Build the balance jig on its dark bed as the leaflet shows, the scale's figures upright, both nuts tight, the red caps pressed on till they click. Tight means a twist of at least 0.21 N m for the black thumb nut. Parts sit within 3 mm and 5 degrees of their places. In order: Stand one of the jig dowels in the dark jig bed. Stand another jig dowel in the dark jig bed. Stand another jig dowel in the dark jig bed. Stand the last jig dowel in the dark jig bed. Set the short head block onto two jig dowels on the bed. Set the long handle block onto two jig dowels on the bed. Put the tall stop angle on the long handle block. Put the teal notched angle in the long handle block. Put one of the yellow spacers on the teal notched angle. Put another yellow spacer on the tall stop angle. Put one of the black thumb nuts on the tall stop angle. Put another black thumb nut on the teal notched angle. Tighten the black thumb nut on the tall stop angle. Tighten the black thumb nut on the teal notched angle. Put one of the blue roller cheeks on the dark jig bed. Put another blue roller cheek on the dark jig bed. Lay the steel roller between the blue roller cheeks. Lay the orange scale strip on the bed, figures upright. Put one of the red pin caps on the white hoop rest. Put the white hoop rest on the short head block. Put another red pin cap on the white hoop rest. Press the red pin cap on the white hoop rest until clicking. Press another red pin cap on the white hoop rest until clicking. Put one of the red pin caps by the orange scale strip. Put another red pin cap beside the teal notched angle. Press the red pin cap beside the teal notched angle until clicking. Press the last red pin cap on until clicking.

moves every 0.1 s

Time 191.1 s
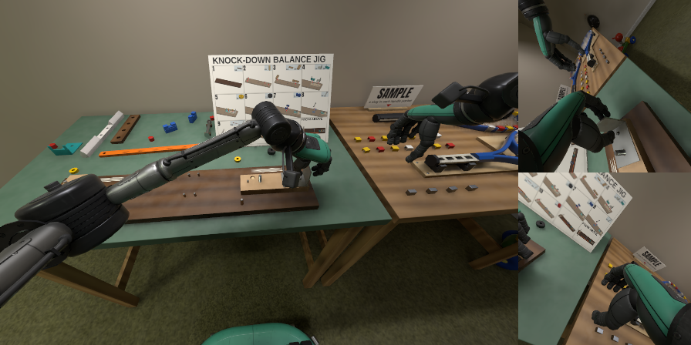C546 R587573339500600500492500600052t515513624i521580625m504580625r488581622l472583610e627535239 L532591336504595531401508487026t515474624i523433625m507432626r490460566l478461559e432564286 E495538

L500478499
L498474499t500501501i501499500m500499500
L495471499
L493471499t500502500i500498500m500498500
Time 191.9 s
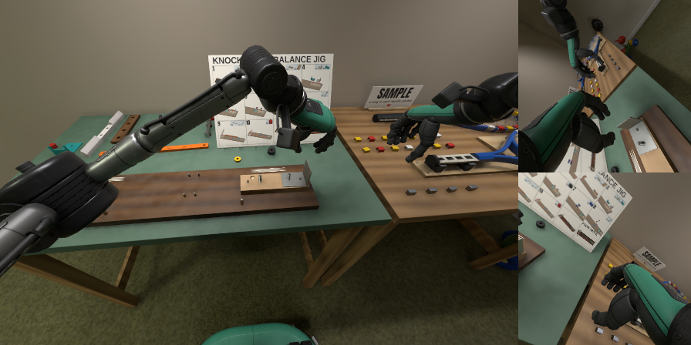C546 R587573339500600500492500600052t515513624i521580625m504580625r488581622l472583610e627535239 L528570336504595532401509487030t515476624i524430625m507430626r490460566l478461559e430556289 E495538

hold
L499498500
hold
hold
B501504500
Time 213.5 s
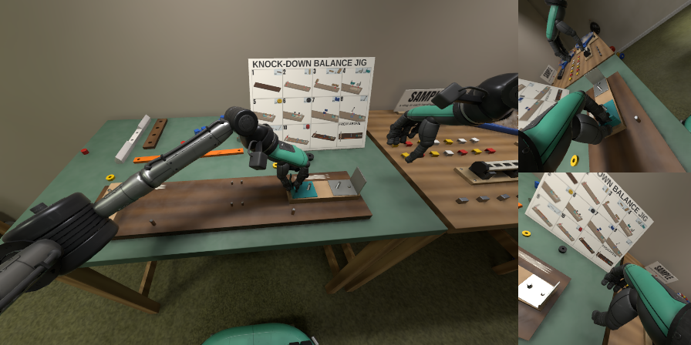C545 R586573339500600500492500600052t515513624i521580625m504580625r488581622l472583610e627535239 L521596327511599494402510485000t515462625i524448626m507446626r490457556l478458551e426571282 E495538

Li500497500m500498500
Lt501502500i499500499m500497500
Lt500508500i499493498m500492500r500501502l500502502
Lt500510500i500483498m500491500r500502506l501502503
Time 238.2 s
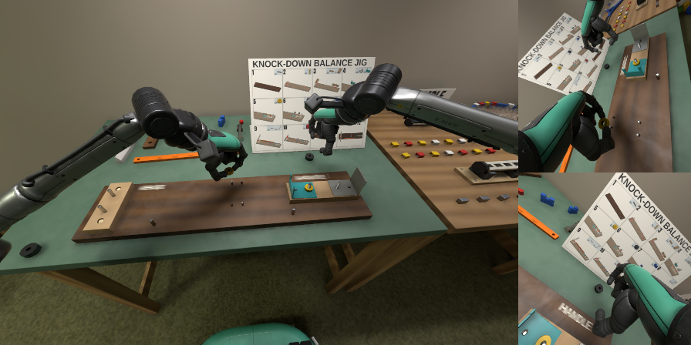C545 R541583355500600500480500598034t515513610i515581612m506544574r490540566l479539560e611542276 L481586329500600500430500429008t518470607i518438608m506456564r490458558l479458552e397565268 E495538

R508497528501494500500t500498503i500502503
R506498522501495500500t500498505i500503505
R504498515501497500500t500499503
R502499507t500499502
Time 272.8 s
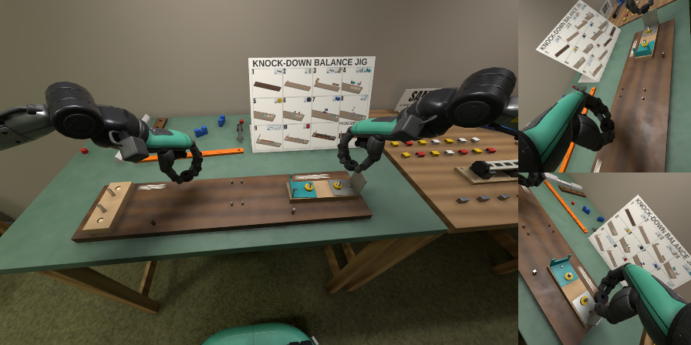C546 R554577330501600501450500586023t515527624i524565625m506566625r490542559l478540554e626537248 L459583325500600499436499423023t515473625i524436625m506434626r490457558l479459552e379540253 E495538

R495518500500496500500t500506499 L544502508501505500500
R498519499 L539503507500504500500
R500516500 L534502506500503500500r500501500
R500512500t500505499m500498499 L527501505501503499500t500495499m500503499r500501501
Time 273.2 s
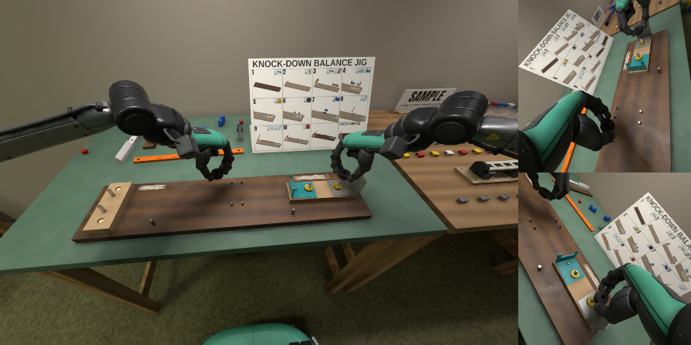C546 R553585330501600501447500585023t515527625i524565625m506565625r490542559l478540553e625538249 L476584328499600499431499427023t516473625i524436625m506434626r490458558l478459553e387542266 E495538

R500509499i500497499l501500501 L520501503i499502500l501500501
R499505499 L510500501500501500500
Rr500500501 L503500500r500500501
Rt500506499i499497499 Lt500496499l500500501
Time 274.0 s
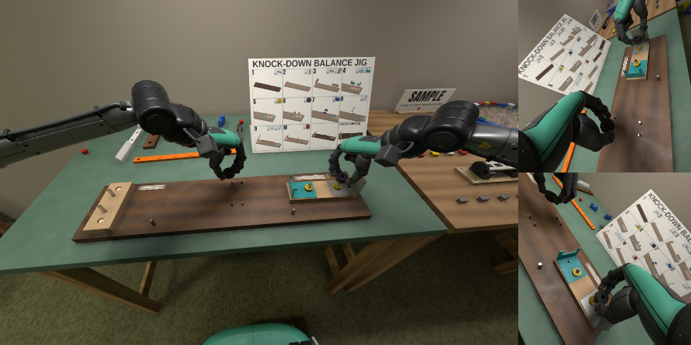C545 R553588330501600501447500585023t515527624i524565625m506565625r490542559l479540554e625538249 L481584329499600500430499429023t515473625i524436625m507434625r490459561l478460555e391542270 E495538

R501502500t500508498i499495499m500496499r500500499l500501499 Lt500490497i500504499m499505498r500499499l500499499
R500503500t501511497i499494498m500495498r500501498l500501499 Lt501490498r500499497l501499498
Rt501512497i499493498l500501499
Rm500495498r500501498l500501499 Li499504499r500499497l500499498
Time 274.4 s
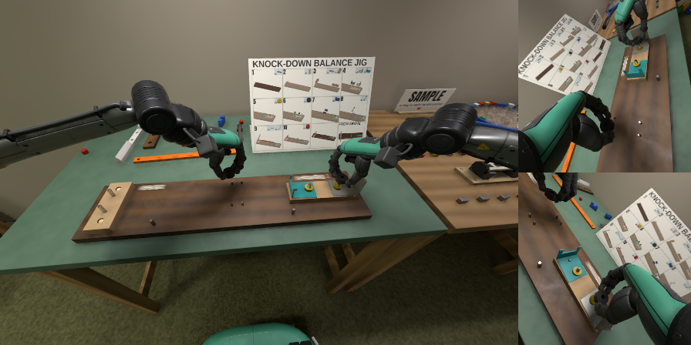C545 R553589330501600501447500585022t515528624i524565625m506565625r490543557l478541552e625538249 L481584329500600500430499429022t515472624i524436625m506434625r490458559l479459554e391542270 E495538

Lm500506498l500500498
Rm500495498l500500499
Lt500492498m500505498r500499498l500499498
Li499503499m500505499l500499499
Lm500504499
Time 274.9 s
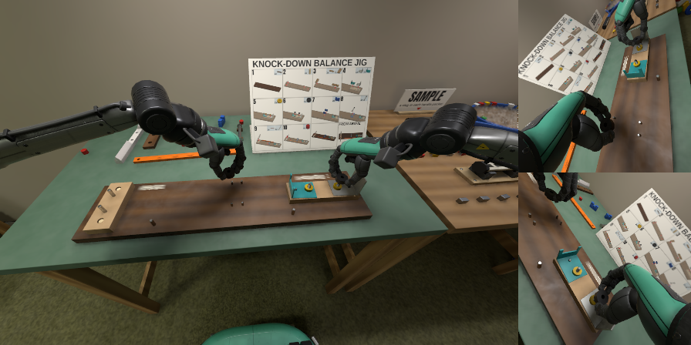C545 R553589330501600501447500585022t515528624i524565625m506565625r490543556l478542551e625538249 L481584329499600500430499429022t515472624i523436625m506434625r490457556l478458551e391542270 E495538

R500501500 Lt500492498
R500502499 Lt500493498r500501501
R500502499 Ll501501501
R500502500 Lt500492498
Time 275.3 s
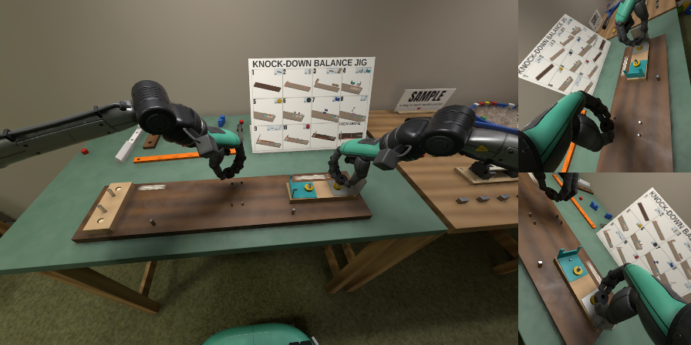C545 R553590330501600501447500585022t515528624i524565625m506565625r490543556l478542551e625538249 L481584329500600500430499429022t515473624i523436625m506434625r490458557l478459552e391542270 E495538

Lt500491498m500505498
R500501500t500512497 Lt500489498i500504499m500506498r500499499l500499499
hold
hold
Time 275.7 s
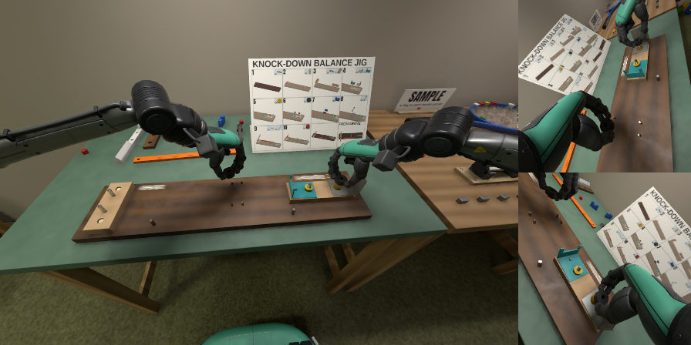C545 R553590330501600501447500585022t515528624i524565625m506565625r490543556l478542551e625538249 L481584329499600500430499429022t515472624i524436625m506434625r490457557l478458551e391542270 E495538

Lt500490497
Lt500492498m500505498
Lt500494499i500502500m500504499
R500500500 Lr500501501l500501501
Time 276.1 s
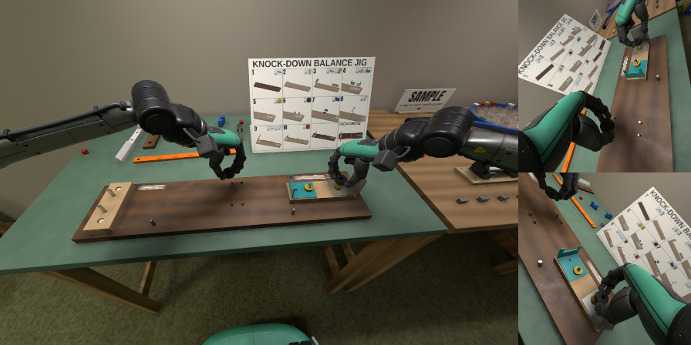C545 R553590330501600501447500585022t515528624i524565625m506565625r490543556l478542551e625538249 L481584329499600500430499429023t515473625i524436625m506434626r490457556l478458551e391542270 E495538

hold
R500501500 Lt500494499r500501502l501501502
R500502500 Lt500496499i499501500m500503499
R500502500 Lt500497499r500501503l501501502
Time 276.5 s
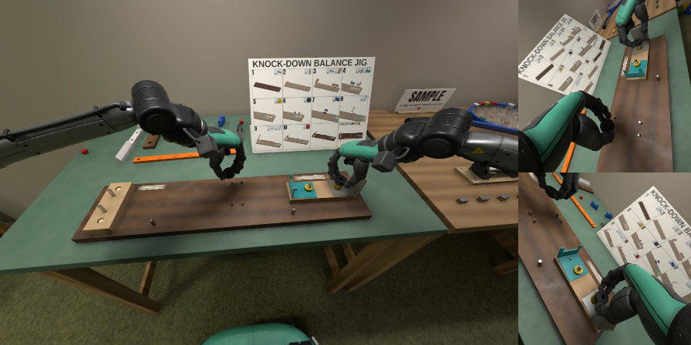C545 R553591330501600501447500585022t515528624i524565625m506565625r490543556l478542551e625539249 L481584329500600500430499429023t515473625i524436626m506434626r490458558l479459553e391542270 E495538

R499502500 Ll500501503
Lt500497499m500502499r500501503
R500501499 Lr500500503l500500503
hold
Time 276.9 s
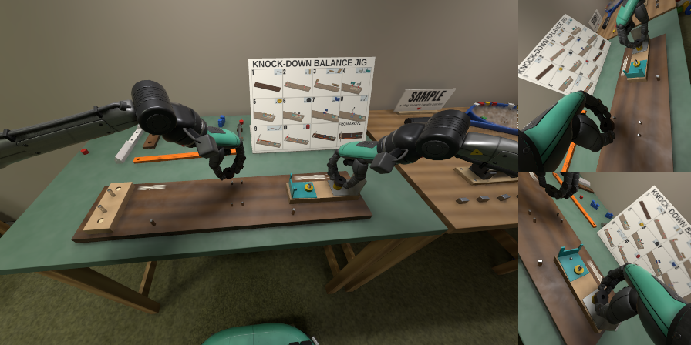C545 R553592330501600501447500585022t515528624i524565625m506565625r490543556l478542551e625539249 L481584329499600500430499429023t515473624i523436626m506434625r490459562l479460556e391542270 E495538

Lt501494499i500502499m500503499r500500501l501500500
Lt501493499m500504499r500500498
Lt501492498i500503499r500500497l500500498
Lm500505498l500500498
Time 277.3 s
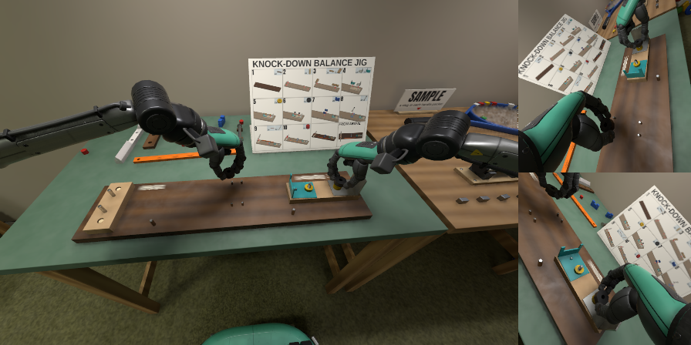C545 R553592330501600501447500585022t514528624i524565625m506565625r490543556l478542551e625539249 L481584329499600500430499429022t515472624i524436625m506434626r490459561l479460555e391542270 E495538

R500500500 Lr500499497l500500498
Ll500499498
R500501500 Lt500492498
R500501500 Lt500490498i499504499r499499498l500499498
R500502500 Lm500505498
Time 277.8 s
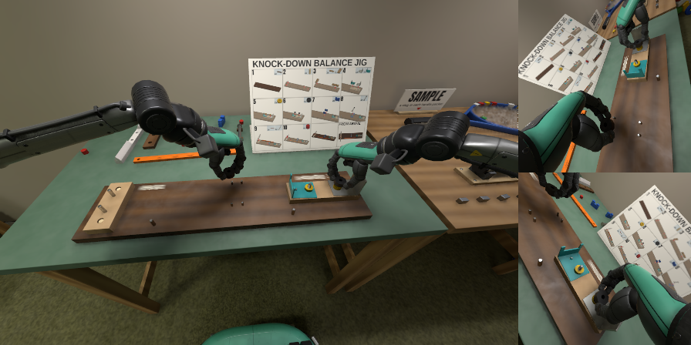C545 R553592330501600501447500585022t514528624i524565625m506565625r490543556l478542551e625539249 L481584329499600500430499429022t515472624i524436625m506434625r490458558l479459552e391542270 E495538

R500503500 Lr500499498l500499498
hold
R500503500
Lt500492498i500503499
hold
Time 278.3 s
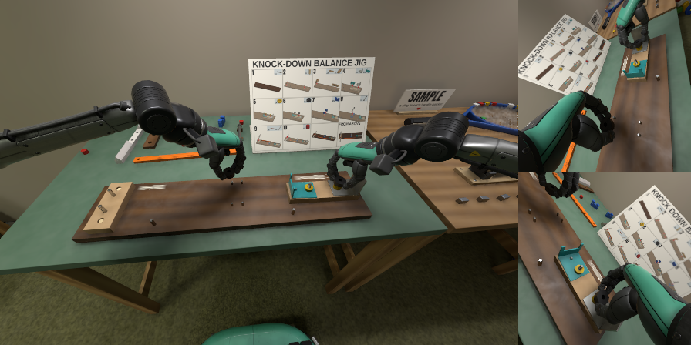C545 R553592330501600501447499585022t514528624i524564625m506565624r490543556l478542551e625539249 L481584329500600500430499429022t515472624i524436625m506434625r490457556l478458551e391542270 E495538

Lm500505499l500500501
Rt502512497
hold
hold
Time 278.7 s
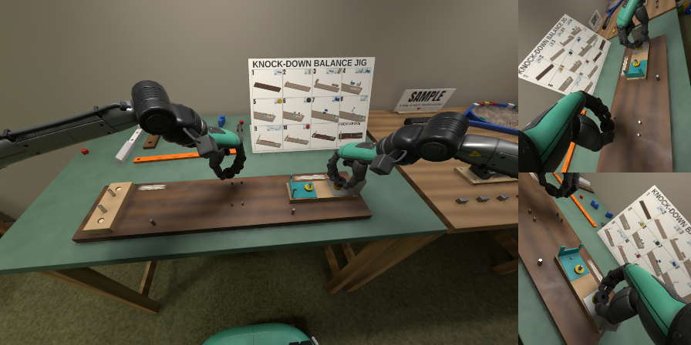C545 R553592330501600501447499585022t515527624i524564625m506565624r490543556l478542551e625539249 L481584329500600500430499429022t515472624i524436625m507434626r490457556l478458552e391542270 E495538

R500502500500501500500 Lt501493498r499500501
R500502500500508500500 Ll501501500
R500502500500515500500 Li499502500
R500502500500521500500 Lt500492498
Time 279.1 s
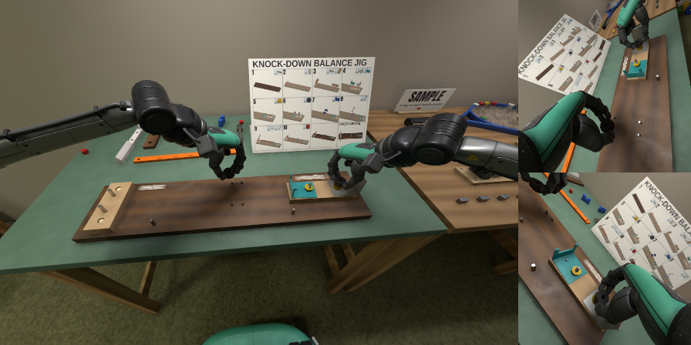C545 R553592330501600501459499591022t515527624i524564625m506565624r490543556l478542551e625539249 L481584329500600500430499429022t516473624i524436625m507434626r489457557l478459552e391542270 E495538

R500502500500524500500 Lt500490498i499504499
R500502501500526500500 Lr500500499
R500502501500527500500e495503516 Lt500491498l500499499
R500502500500527500500 Lt500492498i500503499
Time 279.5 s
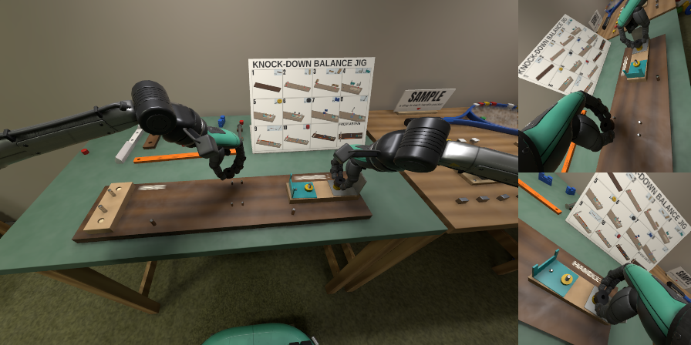C545 R553592330501600501496499600022t514527624i524564625m506565624r490543556l478542551e624541254 L481585329499600500430499429022t515472624i523436625m507434626r490457557l478458551e391542270 E495538

R500502500500527500500t502514497
R500502500500527500500 Lt500493498l500500501
R500502500500526500500 Lt500493499r500500501
R501502500499526500500 Li499502500
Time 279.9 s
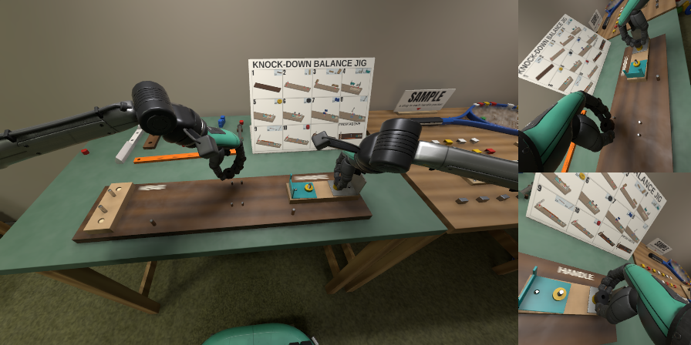C545 R553592330500600501533499594022t514528624i524564625m506565624r490543556l478542551e620543262 L481585329499600500430499429022t515473624i524436625m507434626r490457557l478458552e391542270 E495538

R501502501499526500500t503512497 Lt500491499i499503500
R501502501500524500500e487504523
R501502500500520500500t502511498i499495499e489502518 Lt500494498i500502499m500504498e499497500
R501501500500512499500m500496499 Lt500495498m500503498r500501501l501501501
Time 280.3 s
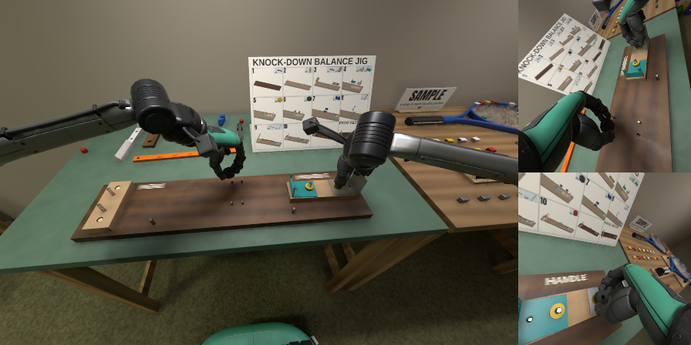C546 R553592330500600501560499580022t515527624i524564625m506565624r490543556l478542551e615544271 L481584329500600500430499429022t515473625i524436625m507434625r490457557l478458552e391542270 E495538

Lt500496499i500501500m500503499r500501502l501501502
R500502500t502510498 Lt500496499r500501503l501501503
Rt502509498i499496499m500497499 Lt500492499i500503500m499505499
Rt502507498 Li499503499r500500499l501500500
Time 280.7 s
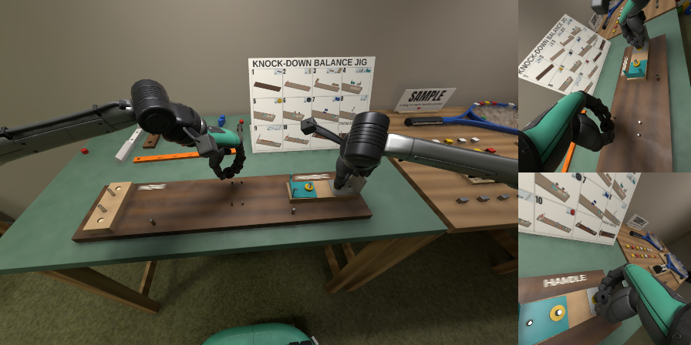C545 R553592330501600501562499579022t515527625i524565625m506565625r490543556l478542551e614545272 L481584329500600500430499429023t515473625i524436626m506434626r490459560l479460555e391541270 E495538

Ri499497499m500498499 Lt500493499l500500498
R501501500t501505499m500498500l500500501 Lt500495499i500501499m500503499r500500499l500500499
Rt500502500i500499500m500499500l500500501 Lt500496499
Rt500500501i500501500m500501500l500500499 Lt500497499m500502499r500500502l500500502
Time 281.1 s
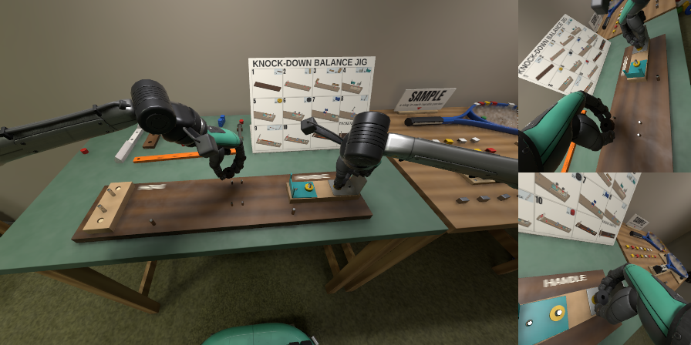C546 R553592330501600501562499579024t515526625i524565625m506565625r490543556l478542552e614545272 L481584329500600500430499429023t515473625i524436625m506434626r490459559l478460554e391541270 E495538

Rt500499500l500500499 Li500501500r500500503l501501502
Rt500499500i500502500m500502500 Lr500501503l501501502
Rt500498499i500503500m500503500 Lt500494499m500503499
Rt500494499i500506500m500506500r500499501l501500501 Lt500493499i499502500m500504499r500500499
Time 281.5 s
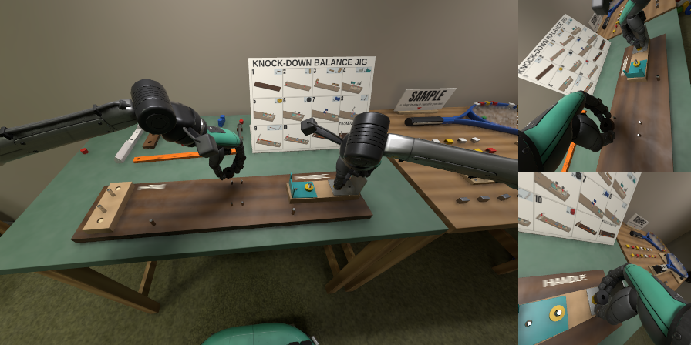C546 R553592330501600501562499579027t515525625i524567625m506567625r490543556l477542551e614545272 L481584329500600500430499429023t515473625i524436625m506434625r490459562l479461556e391541270 E495538

Rt500495500i500506500r500500503l501499503 Lr500499498l500499499
Rr500498506l501497504 Ll500499498
Rt500499500m500502500r500499503l501498505 Lt500495499i500502499
R500499500500498500500t501501500r500497504l500499503 Lt500496499m500503499
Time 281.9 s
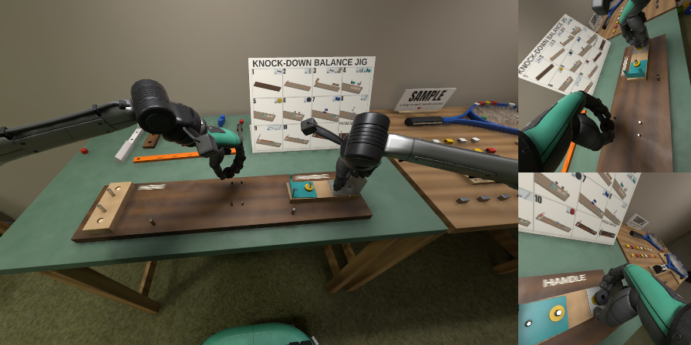C546 R553592330501600501561499579038t514520624i524573625m506573625r490541561l478539555e614545272 L481584329499600500430499429023t515473625i524436626m506434626r490458560l479460554e391541270 E495538

R500499500500489500500r500498504l500500502 Lt500497499i500501499r500500501l500500501
R500500500500478500500l500500502 Lt500498499m500502499r500501502l500501502
R500500499500469500500 Lt500497499
R500499499500463500500r500501501l501500502 Lt500494499i500502500m500503499
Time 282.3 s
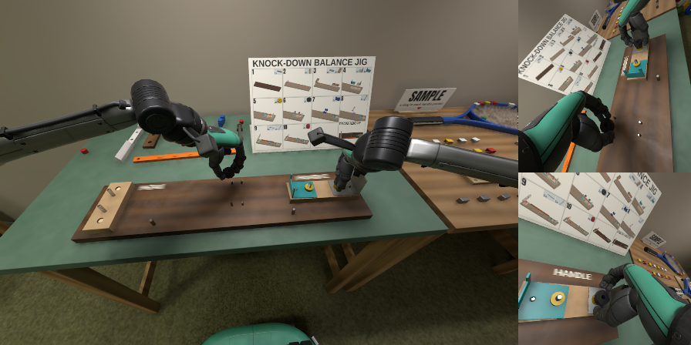C546 R553592330501600501531499595037t515521624i524573625m506573625r490539565l478539558e619543265 L481584329500600500430499429023t515473624i524436625m506434625r490459562l478461556e391541270 E495538

R500499499500461500500r500501501 Lt500490498i499503499m500505498r500499499l500499499
R500499499500461500500l501500502 Lt500487497i499505499m500506498r500500497l501499498
R499499500500460501500r500500501l500500501 Lt500489498
R500499500500461501500 Lt500490498i500504499r500499497l501499498
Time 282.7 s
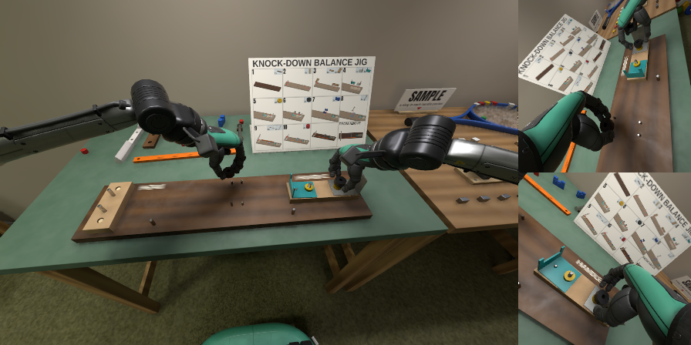C546 R553592330501600500481500598037t515521624i524573625m506573625r490540566l479539559e624540252 L481584329500600500430499429022t515472624i523436625m506434625r490459560l479460554e391541270 E495538

R500499500500466501500 Lt500491498m500505498r500499497l500500498
R500499500500472501500 Lt500493498i500502499
R500499500500483501500 Lt500494499m500504499r500499499l500500499
Lt500495499i499501500m500503499r500500501l500500501
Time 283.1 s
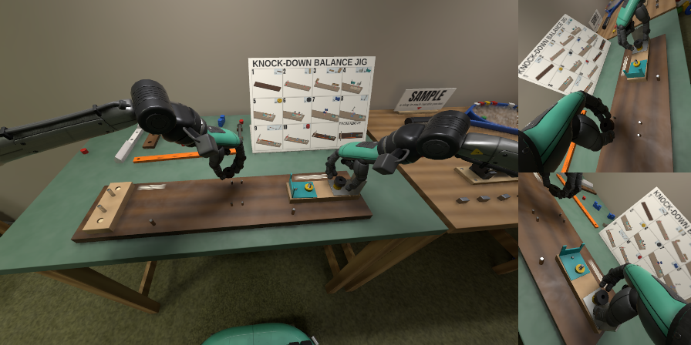C546 R553592330501600501444500583037t515521624i524573625m506573625r490540566l479539559e625539249 L481584329500600500430499429022t515473625i524436625m506434625r490458557l479460552e391541270 E495538

R500500500
Lm500504499
Lr500500501
Lt500495499m500503499l500500501
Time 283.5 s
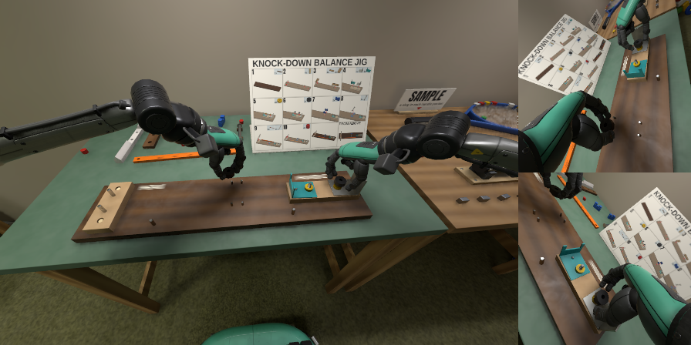C546 R553592330500600501444500583037t515521624i524573625m506573625r490540566l479539559e625539249 L481584329499600500430499429023t515473625i523436625m506434626r490458559l478459554e391541270 E495538

Rt500502500 Lt500496499r500500502
R499499500t500507499i500498500m500498500r500500499l500500499 Li500501500l500500502
R499499501500499500500t500502500m500499500r500501500l501500500 Lt500497499r500501502l501501502
Rt500504500i500496500m500496500r500501500 Lt500496499
Rt500498500i500496500m500496500r500500501l500500501
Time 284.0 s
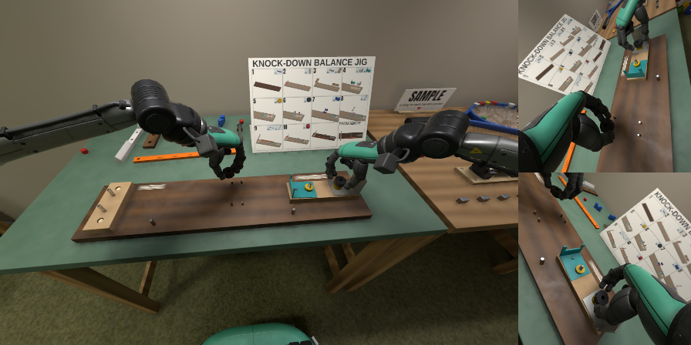C546 R553592330500600501443500582031t515524624i524570625m506570625r490541566l479539559e625539249 L481584329499600500430499429023t515473624i523436626m506434625r490459561l479460556e391541270 E495538

Ri500496500 Lt500494499i500502499
Ri500496500m500496500 Lm500504499r500500499l500499499
Rt500502500i499500500m500500501
Rt500510498i499497499m500497499r500500498l500500498 Lt500493499r500499498l500499498
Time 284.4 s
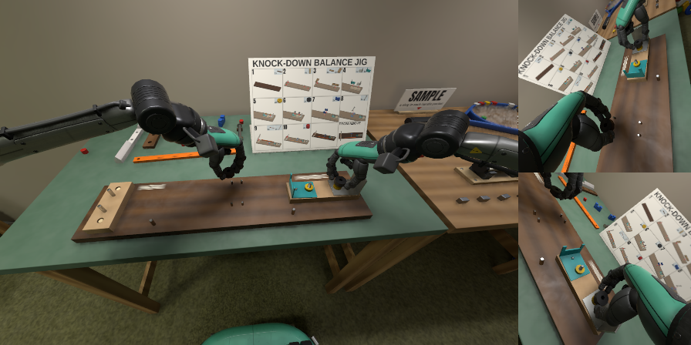C546 R553592330500600501443500582028t515524624i523567625m506567625r490540567l478539560e625539249 L481584329499600500430499429023t515473625i524436625m506434626r490459561l479460555e391541270 E495538

Rt500504500i500498500m500498500r500500499l501500500
Ri500499500m500498500
Rt501508498i500496499m500496499r500500499l500500499 Lt500494499
Rt502516496i499492498m500493497r500500497l500500497 Lt500495499m500503499
Rt502518495i499491498m500492497 Lt500496499i500501500r500500501l500500501
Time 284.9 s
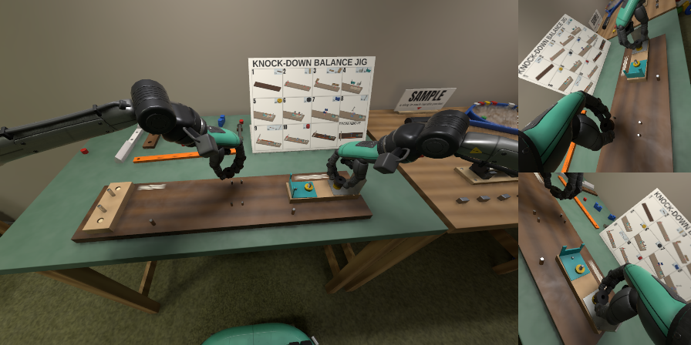C546 R553592330500600501443500582023t515527624i523565625m506565625r490540564l479539558e625539249 L481584329499600500430499429023t515473625i524436625m506434626r490458560l479459554e391541270 E495538

Rt502518495i499490498m500491497r500500497l501501497 Lt500497499l500501501
R499500499t502518495r500500497 Lr500501502l500501502
R499501499500504500500l501501498 Lt500497499m500502499r500501502
R500501499500512500500t502517495i499492497m500492497r500500497l500500498 Lt500496499m500503499
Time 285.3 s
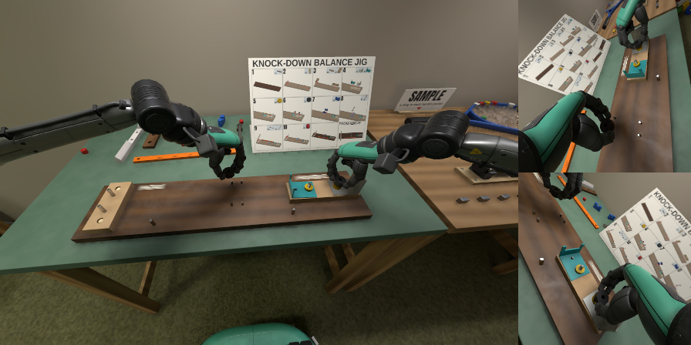C546 R553592330500600501445499584022t515527624i524564625m506564625r490540561l479540555e625539249 L481584329499600500430499429023t515473625i524436625m506434626r490459561l479460556e391541270 E495538

R500500499500519500500t502515496i499493498m500493498l500500498 Lt501494499
R500500500500524500500t502513497i499494498m499494498r500501497l500500498 Lt501493499i499502500m500504499r500499499l500500499
R500500500500526500500t502512497l500501498 Lt501492498r500499498l500499498
R500500500500527500500i498495498 Li499503499
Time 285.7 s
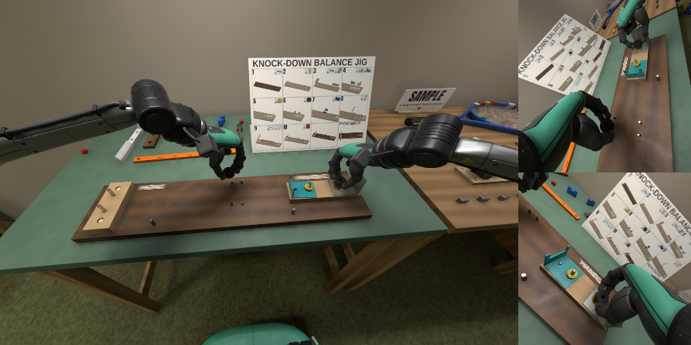C546 R553592330500600501474499597022t515527624i524564625m506565625r490541558l479540552e625539251 L481584329499600500430499429023t515472625i523436626m506434626r490459561l478460555e391541270 E495538

R500500500500528500500t502511497m500495498r500501499l500501499 Lt500495499r499500498
R500500500500528500500i499495499l500501499e493503520 Lt499496499i500502499
R500500500500527499500t502512497i499494498r499501499
R500500500500527499500t502514497i499493498m500494498r499501499 Lt500494499
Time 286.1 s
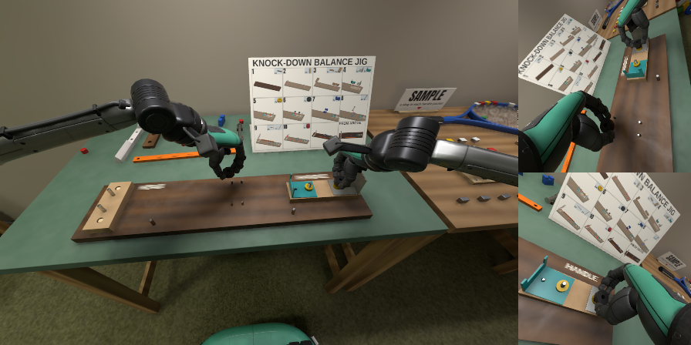C546 R553592330500600501514499599022t515527624i524565625m506564625r490542557l478542551e622541259 L481584329499600500430499429023t515473624i523436625m506434626r490459559l478459554e391541270 E495538

R500500500500527500500i499492498
R500500500500527500500r500501499 Lt500493499
R500500500499525500500i499493498
R500500500499522500500t502512497 Lt500494499
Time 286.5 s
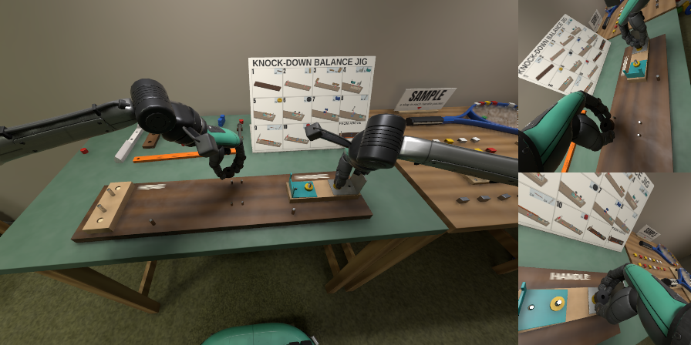C546 R553592330500600501550499586022t515528624i524564625m506565625r490543556l478542551e617544268 L481584329499600500430499429023t515473625i524436625m506434626r490459559l478459554e391541270 E495538

R500500500500516500500t502511497i498494498m500495498 Lt500495499
Rt502510498i499495499m500496499 Lt500496499
Rt502509498 Li500501500m500503499r500500501l501501501
Lt500497499r500500502
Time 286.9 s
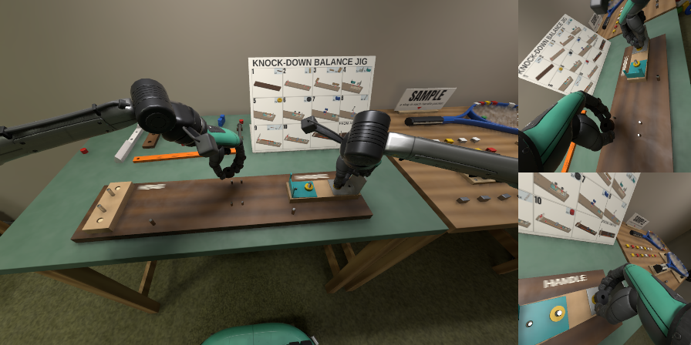C546 R553592330500600501562499578022t515527624i524565625m506565625r490543556l478542551e614545272 L481584329499600500430499429023t515473625i524436625m506434626r490459560l478460554e391541270 E495538

Ll501501502
Rt502508498i499495499m500497499
Rt502507498i499496499 Lt500495499l500500501
Rt501504499i499498499m500498499 Lt500494499
Rt500501500i500499500m500499500 Lt500493499i500502500m500504499r500500499l500499499
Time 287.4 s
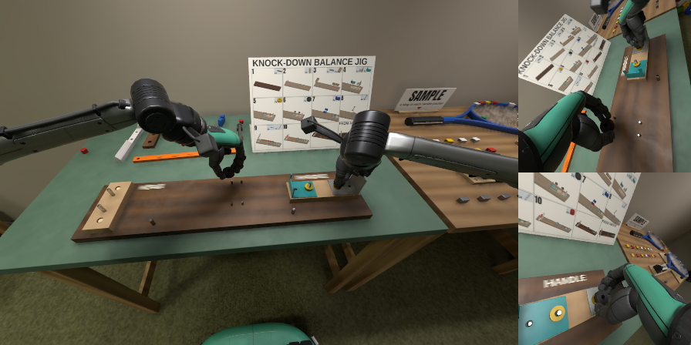C546 R553592330500600501562499579023t515527624i524565625m506565625r490543556l478542551e614545272 L481584329499600500430499429023t515473624i524436625m506434626r490459562l479460556e391541270 E495538

Rt500499500i500501500m500501500
Rt500499500i500502500m500502500 Lt500494499m500504498r500500498l500499498
Rt500498500i500502500m500503500 Lt500496499r500500499l500500499
Rt500497500i500503500m500503500 Lt500497499i499501499m500503498
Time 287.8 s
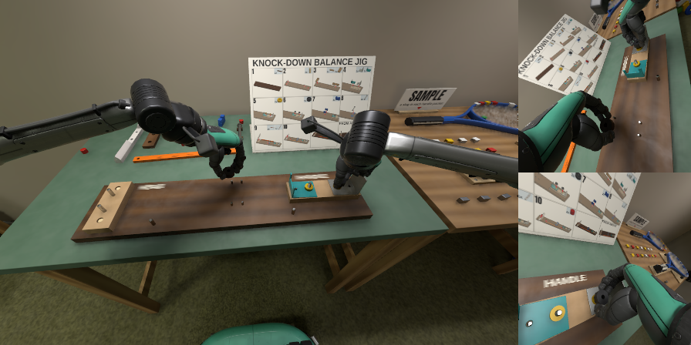C546 R553592330500600501562499579027t515525624i524567625m506567625r490543556l478542551e614545272 L481584329500600500430499429023t515473625i524436626m506434625r490459560l478460554e391541270 E495538

Rt500495500i500506500m500506500r500500503l500499503 Lm500502499r500500501l500501501
Rt500496500r500499504 Lt500497500r500500502l501501502
Rr500498507l501498506 Lt500494499i500501500m500503500
Rl500499503 Lt501490498i500503500m500505499r500500499l500499500
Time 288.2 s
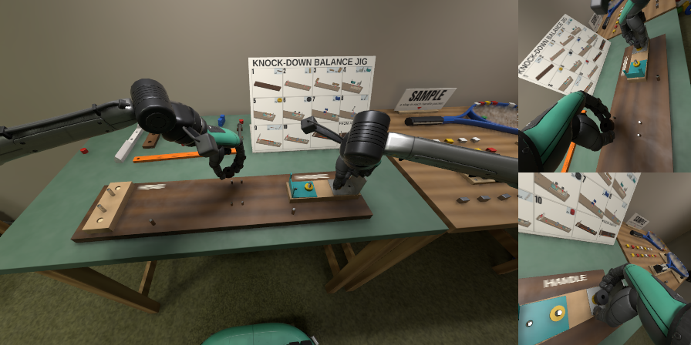C546 R553592330500600501562499578037t515521624i524573625m506573625r490541561l478540555e614545272 L481584329499600500430499429023t515473625i523436625m506434626r490459562l479461556e391541270 E495538

R500500500500494500500r500500504l500500503 Li500503499r500500497l500499498
R500500500500484500500r500500502l500500502 Lt500492498
R500500500500473500500r500500502 Lt500494499m500504499r500499498l500499498
R500499499500465500500 Lt500496499i500501500r500499500
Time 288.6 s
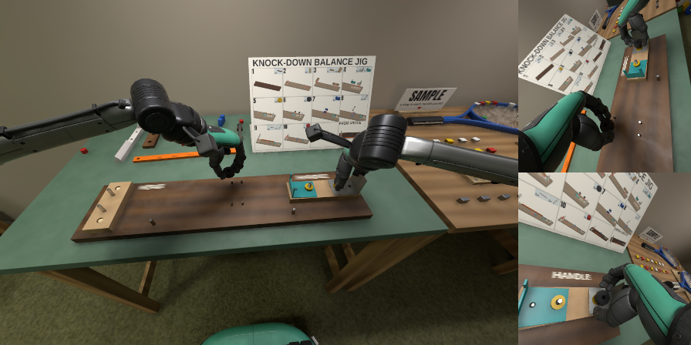C546 R553592330501600500538499593037t515520624i524573625m506573625r490541565l478540558e618543267 L481584329500600500430499429022t515472625i524436625m506434626r490458559l478459553e391541270 E495538

R500499499500461500500r500500502l500500501 Lr500500501l500500501
R500499499500460500500r500499501
R500499500500460500500 Lt500496499m500503499r500501502l501501502
R500499501500460500500l501499501
